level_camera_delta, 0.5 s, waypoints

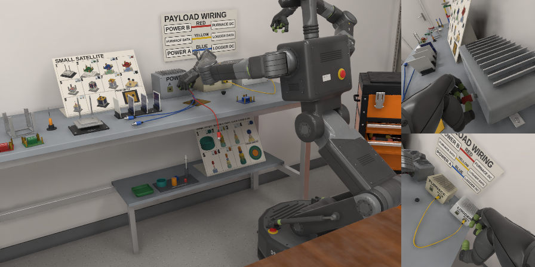R 412 228 2211, -1 100 0, -60 0 80, 19, tips 16 23 107, 17 70 107, 6 43 74, -10 40 66, -21 39 59. L -105 503 2159, -16 92 36, 88 -3 47, 3, tips 17 -34 105, 18 -59 107, 6 -45 63, -10 -43 56, -22 -42 51. Base. Camera 1341, -1 33 94, 100 4 0

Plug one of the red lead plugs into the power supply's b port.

R500500500t500500500i500500500m500500500r500500500l499501499 L501500502500500500497t502485492i504517490m500500500r500501500l500500500 B500500500
